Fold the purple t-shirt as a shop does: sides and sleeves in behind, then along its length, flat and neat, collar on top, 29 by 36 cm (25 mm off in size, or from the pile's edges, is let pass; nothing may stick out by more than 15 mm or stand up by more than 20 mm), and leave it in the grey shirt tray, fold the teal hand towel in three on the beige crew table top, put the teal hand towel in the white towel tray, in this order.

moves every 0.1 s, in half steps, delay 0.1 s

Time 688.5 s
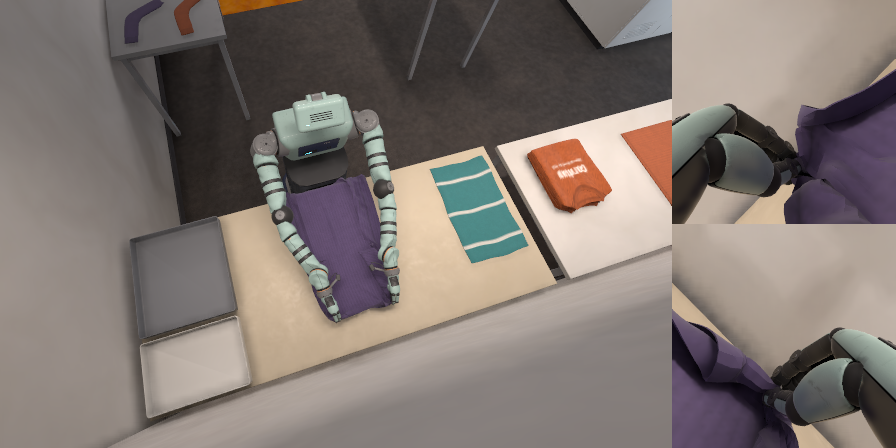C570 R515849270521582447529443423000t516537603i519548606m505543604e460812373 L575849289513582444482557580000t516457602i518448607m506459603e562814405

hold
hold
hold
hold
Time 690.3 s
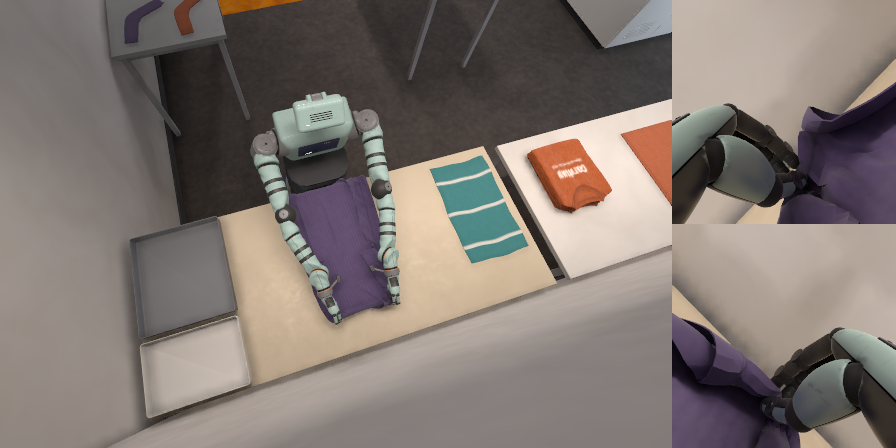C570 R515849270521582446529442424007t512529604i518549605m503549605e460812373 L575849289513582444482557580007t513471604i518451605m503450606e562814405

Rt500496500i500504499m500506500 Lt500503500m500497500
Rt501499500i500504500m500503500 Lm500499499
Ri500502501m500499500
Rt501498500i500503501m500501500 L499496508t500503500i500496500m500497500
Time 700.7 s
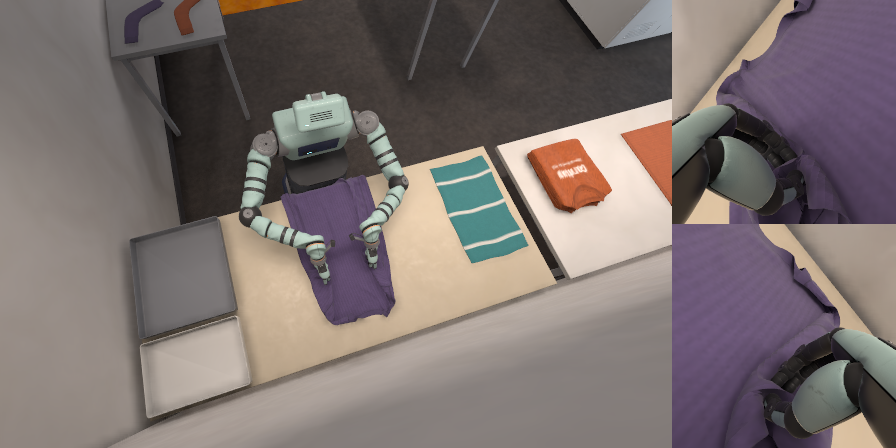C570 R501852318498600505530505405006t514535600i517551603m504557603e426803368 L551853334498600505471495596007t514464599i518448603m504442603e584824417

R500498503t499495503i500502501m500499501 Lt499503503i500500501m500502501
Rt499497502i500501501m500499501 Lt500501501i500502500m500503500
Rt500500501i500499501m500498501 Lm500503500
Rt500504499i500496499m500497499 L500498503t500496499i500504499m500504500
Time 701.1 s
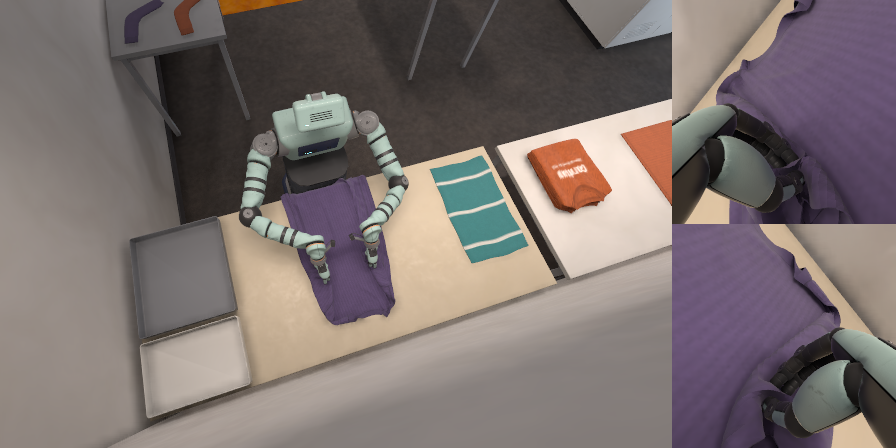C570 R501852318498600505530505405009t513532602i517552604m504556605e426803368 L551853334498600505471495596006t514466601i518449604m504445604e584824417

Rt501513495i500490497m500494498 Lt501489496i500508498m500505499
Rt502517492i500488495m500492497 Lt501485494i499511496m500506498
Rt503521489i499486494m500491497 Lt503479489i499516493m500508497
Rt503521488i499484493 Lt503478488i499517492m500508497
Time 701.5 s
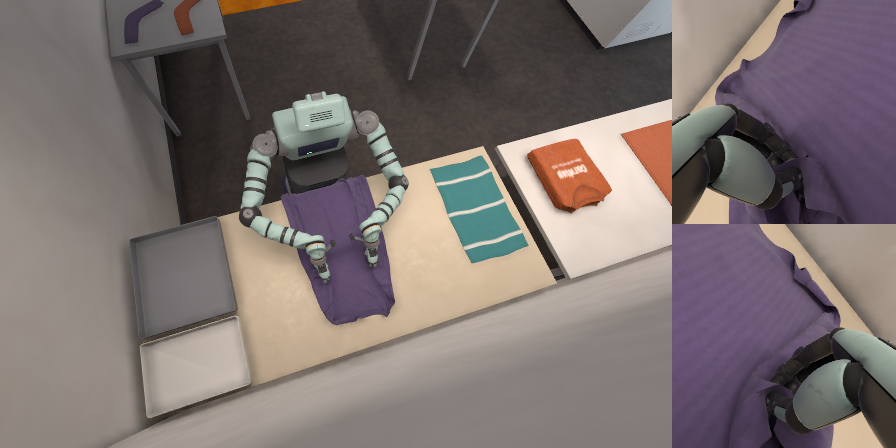C570 R501852318498600505530505405000t514537601i517549603m503549602e426803368 L551853334498600505471495596000t513463601i517450604m503449603e584824417

Rt503522488i499483493m500493498 Li500518492
Rt504523487i499482492 Lt504478487i501519492m501508497
Ri497481492m501492498
Rt502523486m501492497 Lt504477487i502520491
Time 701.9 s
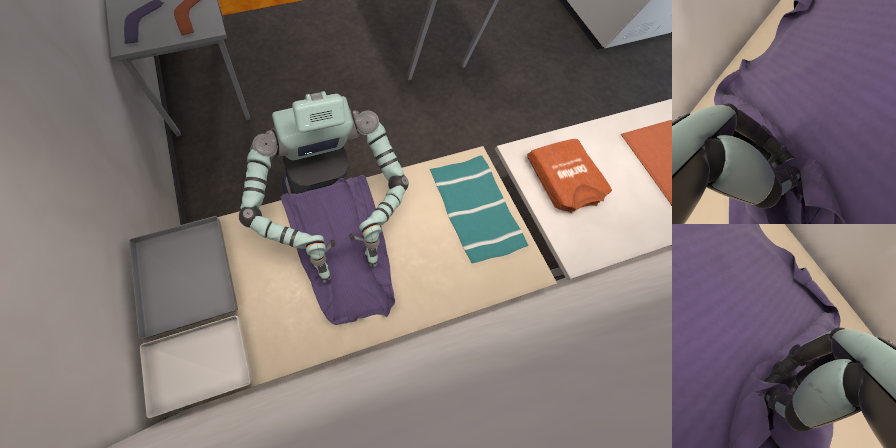C570 R501852318498600505530505405000t513540600i523546603m503547603e426803368 L551853334498600505471495596000t514462601i517450604m504451603e584824417

Rm501492497 Li500520491m500508497
Rt504522487i495483491 Lt503476486
Rm500491496 Li498521491m500509497
Ri496482491 Li498522490m500509496
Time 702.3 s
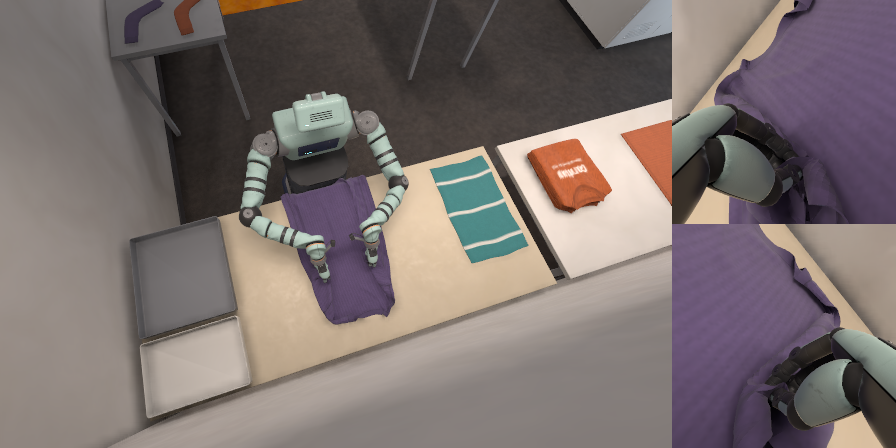C570 R501852318498600505530505405000t511541600i519547604m503547603e426803368 L551853334498600505471495596000t515462601i518450605m504452604e584824417

Ri498481490 Lt502475485
Lm500508496
Rt506522486i498480490
hold
Li498522489
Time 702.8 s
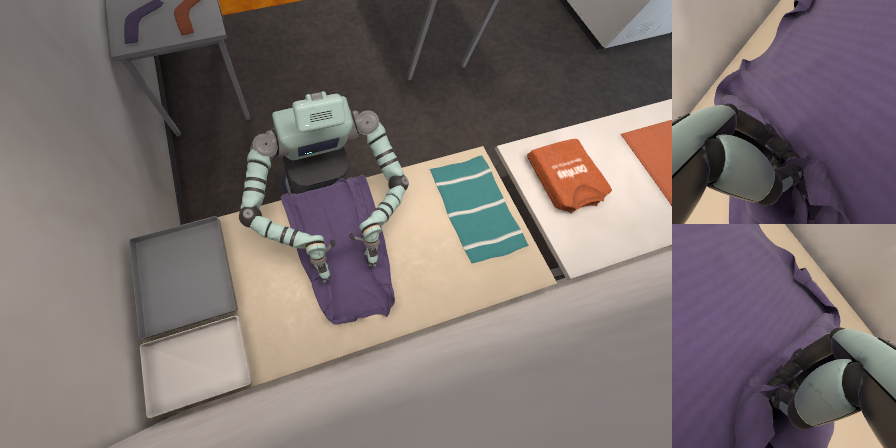C570 R501852318498600505530505405000t511541601i518547605m502547604e426803368 L551853334498600505471495596000t515462602i518450605m503454603e584824417

Rt506523486 Lm501507497
hold
L500498503
Rm502490496 Li498523489
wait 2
R497486500499500498500i498479489 L504486502499500498500t502474484m501508496
R495476497496500498500 L508476501496500498500
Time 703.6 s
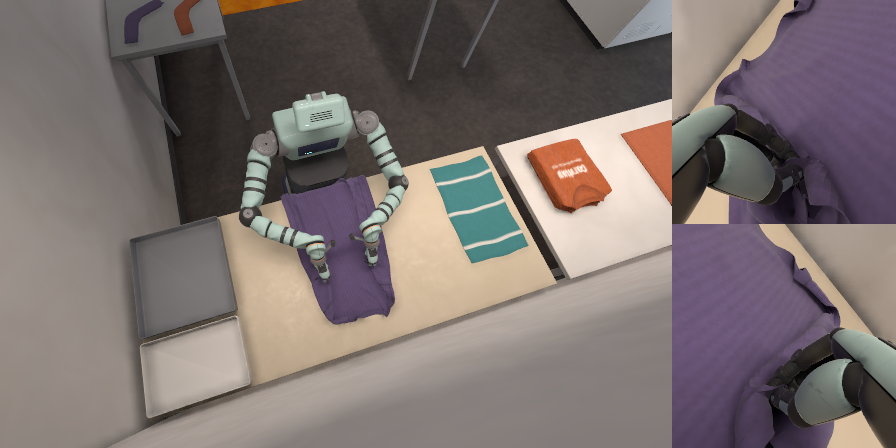C570 R501851317499600505530505405000t511541601i518547605m504548604e426803368 L551852334499600504471495596000t515462602i519450605m504454603e584823417

R495472497493500498500 L510472499493500498500
R495474497493500498500 L510472499493500498500
R493474495 L510472499
R493474495496500498500e497486500 L510472499496500498500
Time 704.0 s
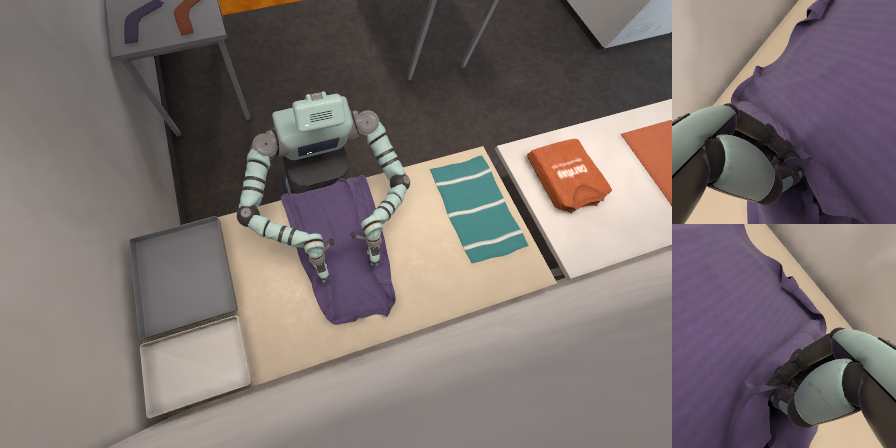C570 R500847316500600501530501404000t512541601i519547605m504547604e424800368 L553848334500600500471500596000t515462602i519450605m504454604e586821418

R493474495493500498500 L510472499493498498500
R495472497 L510472499
R495472497496500498500 L510474499496500498500
R493474495495500497500 L510474499494500500500
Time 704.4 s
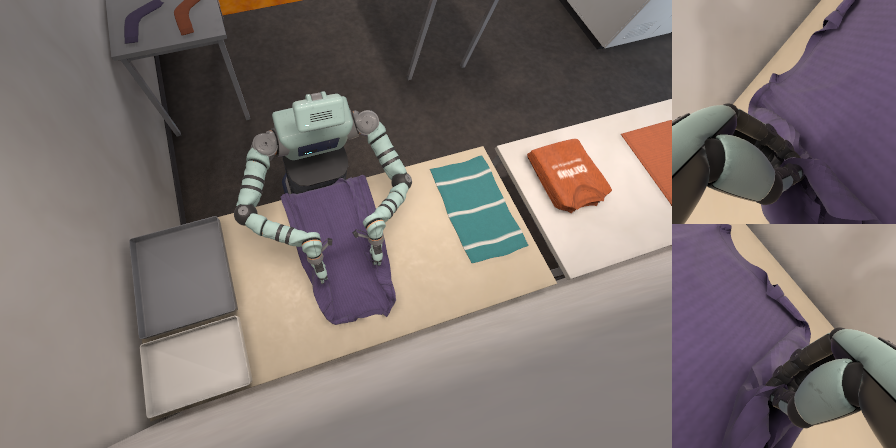C570 R499841314501600497530496405000t512541601i519547605m504547604e422797369 L556842333501600496470504595000t515462602i519450605m504454604e587819418

R496484498 L506482500
L501492502499500498500
hold
hold
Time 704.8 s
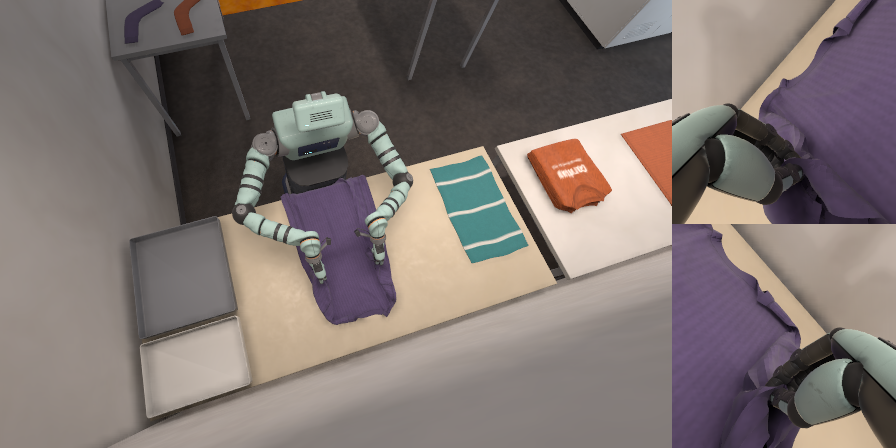C570 R498839314502600495530495405000t512541601i519547605m504547604e421797369 L557840332502600495470506595000t515462602i519450605m504454604e588819418

hold
R500496503
hold
R496488498498502501500 L511488504
R488476495497504500500 L531474508497498500500
R482468492494504500500 L545468509496496498500
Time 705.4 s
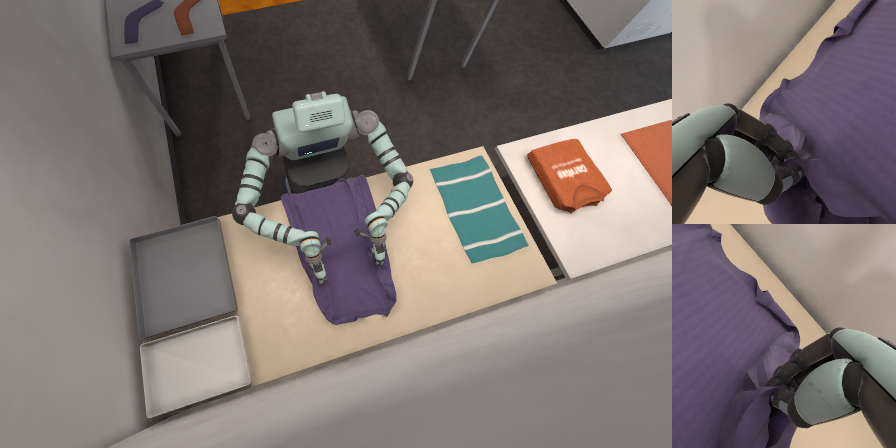C570 R497838313502600495529494404000t512541601i519547605m504547604e421796369 L559838332502600494470506595000t515462602i519450605m504454604e590818419

R481466490494504500500 L547468509496496498500
R480470488496504498500m500489495 L545470506496496498500
R478476487496504498500t506524485 L545474504496494498500
R477480485494506500500 L545476504496494498500
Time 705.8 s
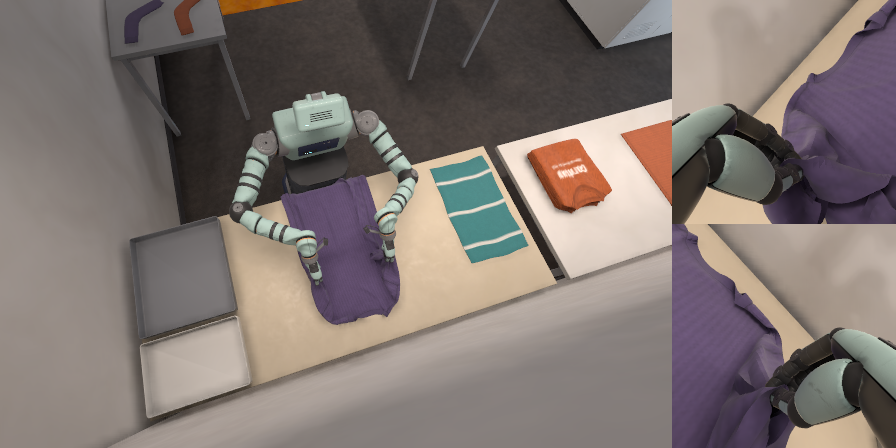C570 R493831309503600491525490404000t511541601i519547605m502547604e418793369 L571831334504600491466510594000t515461602i519450605m504454604e595815422

R477482485494506500500t506524485 L544480505496496498500
R477484485496504498500 L542486503496496498500
R476490484496504498500 L541490502496496498500
R476496481494504500500 L540494500495496497500
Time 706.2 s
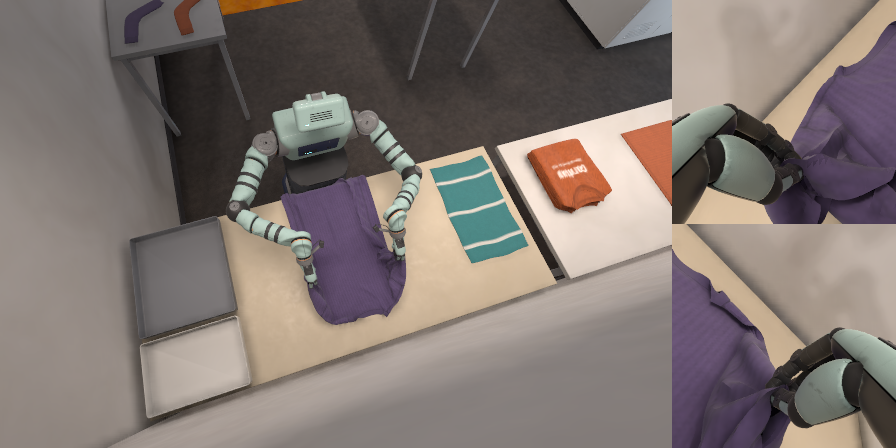C570 R487829305503599487521487403000t511541601i518547605m502547604e415793370 L581829334505599488463513592000t515461602i519450605m504454604e598814425

R475498480494504500500 L540498500495496497500
R472502479494506500500 L541502499494494500500
R469506476494506500500 L541506496494494500500
R469510474494504500500 L540510495495496497500
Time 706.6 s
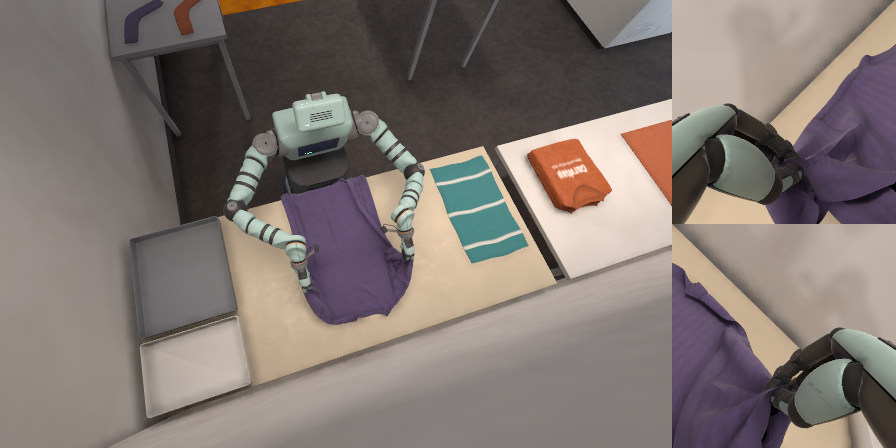C570 R482829300503599483518483403000t511541601i518547605m502547604e413794371 L589829333506599485460517590000t515461602i519450605m504454604e601815428

R469512474494504500500 L540512495495496497500
R469512474494506500500 L537512494495496497500
R471512475494504500500 L536514496495496497500
R473514478493504498500 L533514495495494497500
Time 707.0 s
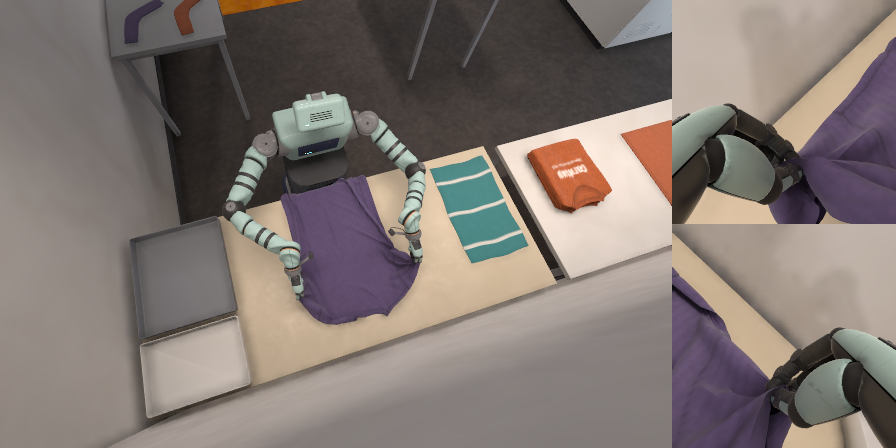C570 R475833293503598479514479403000t511541601i518547605m502547604e411797371 L599833331509598481458521588000t515461602i519450605m504454604e602816430

R477514480493506498500 L527514495495494497500
R482512482494504500500 L521512497496496498500
R485510486494504500500 L519512497496496498500
R487512490 L519512497496496498500
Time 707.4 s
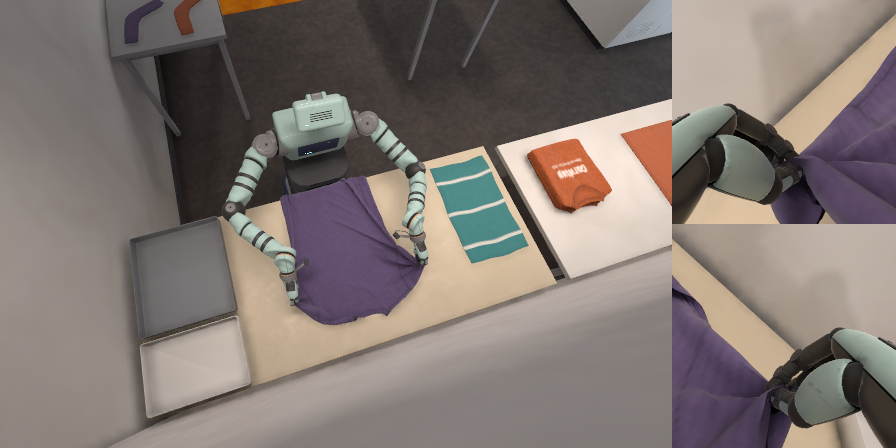C570 R471837288503597475511475404000t511541601i518547605m502547604e410799372 L604837329512597478455525586000t515461602i519450605m504454604e603818431

R488512492497502500500 L516512497496498498500
R491510492497504500500 L513510497496498498500
R493512492497504500500 L510510499
R496508495497502500500 L506508500499498498500
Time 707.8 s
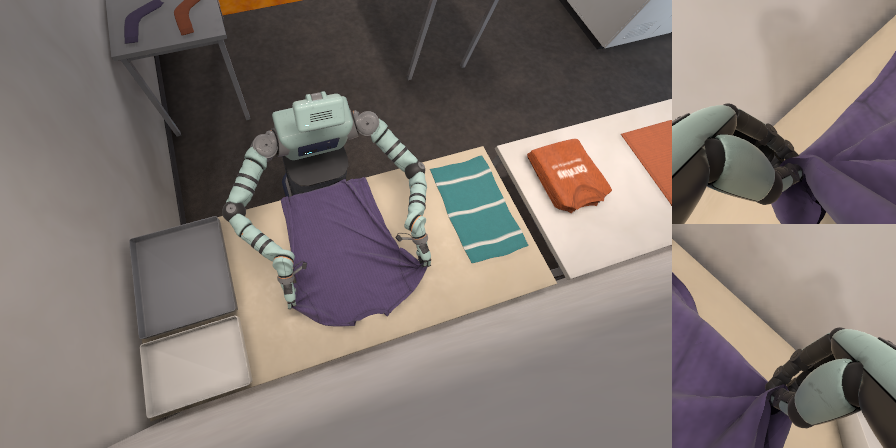C570 R469840286503596474509473404000t511541601i518547605m502547604e410801372 L607840328513596476454527585000t515461602i519450605m504454604e603819431

R497502500
L500498503
R500496503
hold
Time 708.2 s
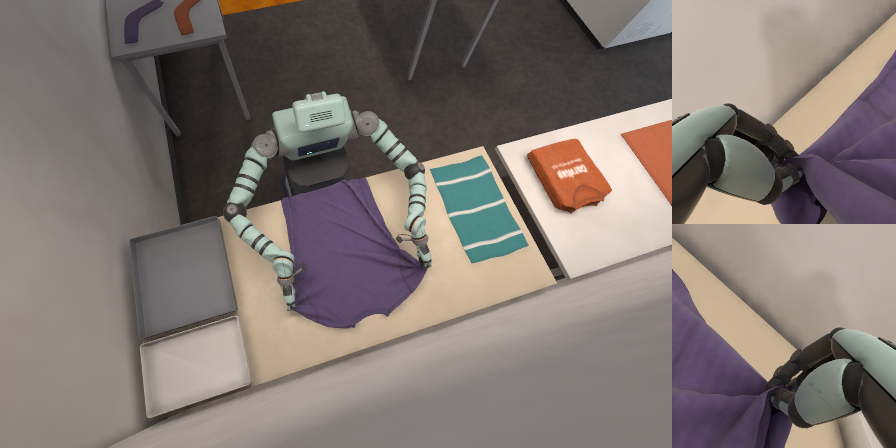C570 R468841285503596473508472404000t511541601i518547605m502547604e410802372 L608841328514596476454528584000t515461602i519450605m504454604e602820431

hold
hold
R498498501 L486482499
R498500501 L473468497501502502500
R497502503e507498496 L468464496
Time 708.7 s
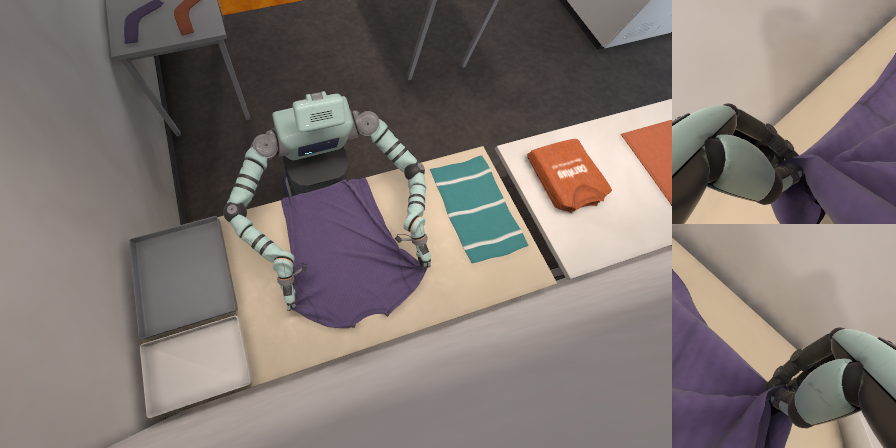C570 R468841285503596473509473404000t511541601i518547605m502547604e411802372 L605838327513596476454527585000t515461602i519450605m504454604e602819430

R496502501 L465464496501502502500
R497500500 L464468494501502502500
R498500501 L462470493501502502500
R498502501 L464472494503502500500
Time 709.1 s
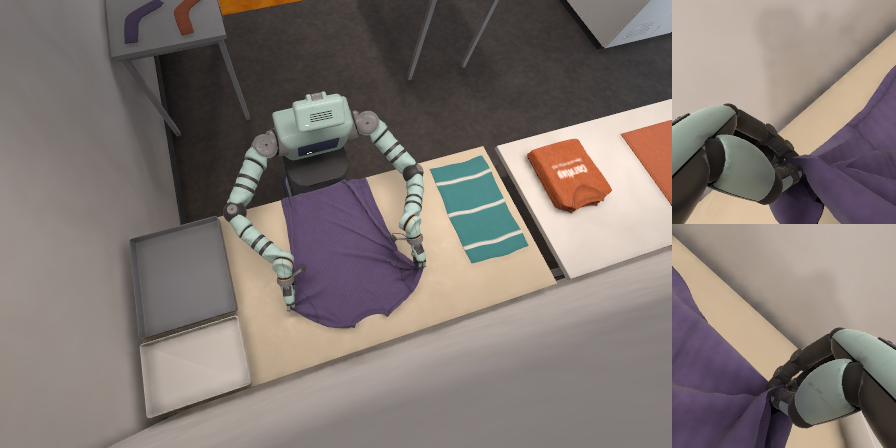C570 R468842285503596473508473404000t511541601i518547605m502547604e411801372 L597832325512597477455526585000t515461602i519450605m504454604e599816426

R498502501 L464472494503502500500
R498502501 L462474493501502502500e480482477
R498502501 L459474493501502502500
R498500501 L457474492501504502500
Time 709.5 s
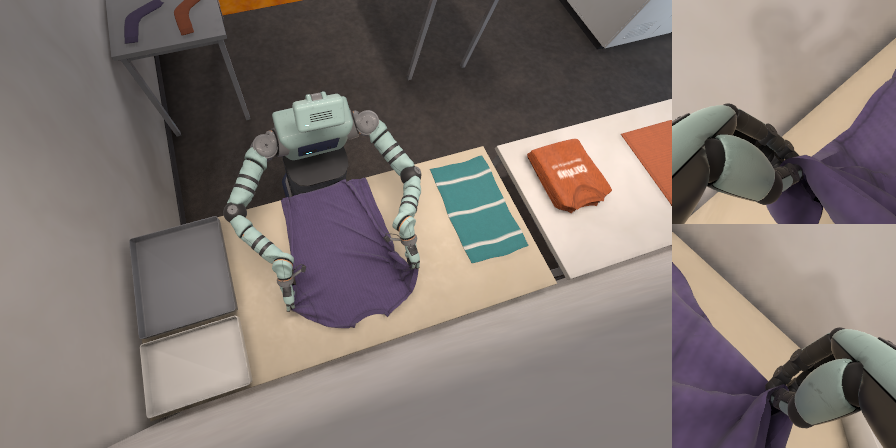C570 R467844284503596473508472404000t511541601i518547605m502547604e411802372 L589826323511597479456524587000t515461602i519450605m504454604e595813421

R498500501 L457476492
R498500501 L455476491501502502500
L457480492504502502500
L457484492
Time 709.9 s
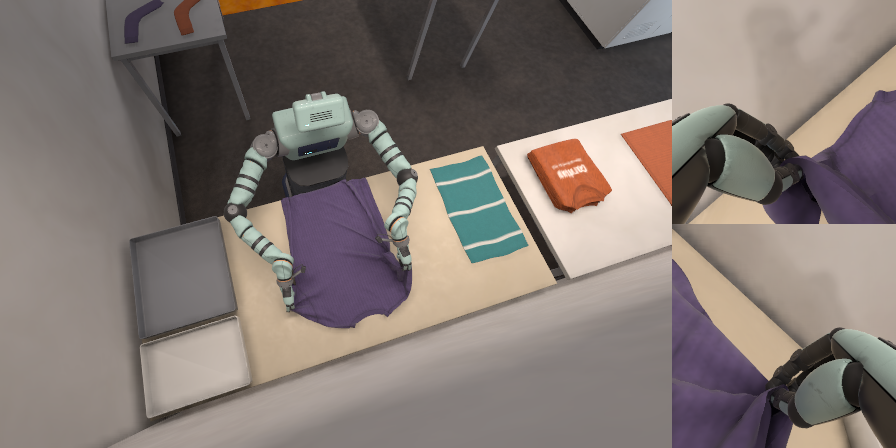C570 R467844284503596473508473404000t511541601i518547605m502547604e411802372 L578822320509598481458521588000t515461602i519450605m504454604e589810416

L455488491501502502500
L457498490
L456506488
L454514489501500502500
